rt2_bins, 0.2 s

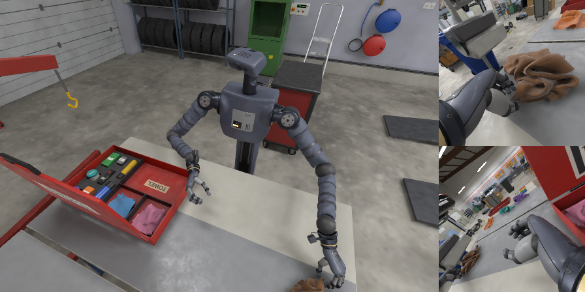R 537 -37 181, 33 91 -26, 94 -34 0, 35, tips 15 22 124, 21 72 126, 4 72 126, -12 72 122, -28 74 109. L 615 527 26, 35 -12 -93, -64 -76 -14, 25, tips 15 -27 124, 21 -67 125, 4 -67 125, -13 -68 121, -27 -70 110. Base. Camera 1011 229 982, -69 -28 -67, -38 92 1

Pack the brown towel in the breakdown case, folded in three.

0 128 128 128 128 128 128 163 128 128 128 128 128 128 128 128 128 128 128 128 128 128 128 129 127 128 128 128 127 186 128 128 128 128 128 128 128 128 128 128 128 128 128 128 128 128 128 128
